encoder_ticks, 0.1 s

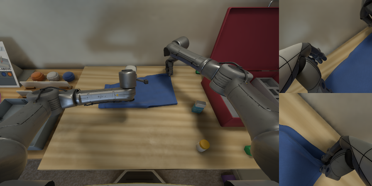R joints 66 31 -60 55 66 -74 26, 782 -217 832, -42 -6 -90, 89 14 -43, 0, tips 17 42 133, 26 57 136, 8 58 134, -12 60 132. L joints 53 32 -72 105 4 -81 87, 684 38 882, 31 1 -95, -95 0 -31, 89, tips 10 1 134, 25 -103 135, 6 -104 135, -12 -104 131. Torso joints 715. Base. Head 0 50. Camera 134 0 1409, 63 0 -77, 0 -100 0
2797,2395,1370,2669,2797,1204,2342,0,17,42,133,26,57,136,8,58,134,-12,60,132,2653,2417,1224,3248,2095,1125,3039,89,10,1,134,25,-103,135,6,-104,135,-12,-104,131,715,0,0,2048,2048,2622

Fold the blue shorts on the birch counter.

2808,2379,1369,2630,2803,1211,2321,32,14,25,133,25,77,135,6,77,134,-12,73,131,2653,2417,1224,3248,2095,1125,3039,88,10,1,134,25,-103,135,6,-103,135,-11,-104,131,715,0,0,2048,2048,2622
